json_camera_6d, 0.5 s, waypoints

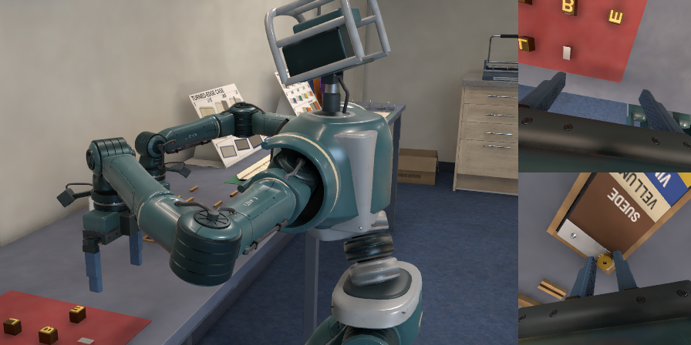R -266 132 1505, 1 96 27, 53 22 -82, 27. L -252 175 1041, -1 96 26, 38 -24 89, 109. Base. Camera 557, 0 -97 -26
{"right": {"position": [-0.266, 0.132, 1.505], "rotation": [0.849, -0.148, 0.508, 0.529, 0.224, -0.818], "gripper": 0.027}, "left": {"position": [-0.252, 0.175, 1.041], "rotation": [-0.925, -0.105, 0.365, 0.380, -0.241, 0.893], "gripper": 0.109}, "base": [0.000, 0.000, 0.000]}

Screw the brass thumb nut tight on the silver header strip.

{"right": {"position": [-0.265, 0.132, 1.505], "rotation": [0.890, 0.119, -0.439, -0.455, 0.242, -0.857], "gripper": 0.010}, "left": {"position": [-0.252, 0.175, 1.041], "rotation": [-0.925, -0.105, 0.365, 0.380, -0.241, 0.893], "gripper": 0.109}, "base": [0.000, 0.000, 0.000]}
